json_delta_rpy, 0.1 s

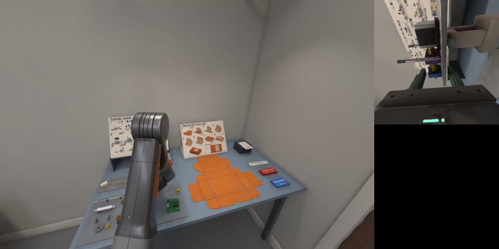R 586 -254 172, 100 -9 -1, -1 0 -100, 55. Camera -96 -60 707, 71 -58 -40, -63 -78 0

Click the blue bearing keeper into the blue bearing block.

{"arm": {"position": {"x": 5.0, "y": -0.8, "z": 0.0}, "rotation": {"roll": 0.0, "pitch": -0.1, "yaw": 0.1}}}
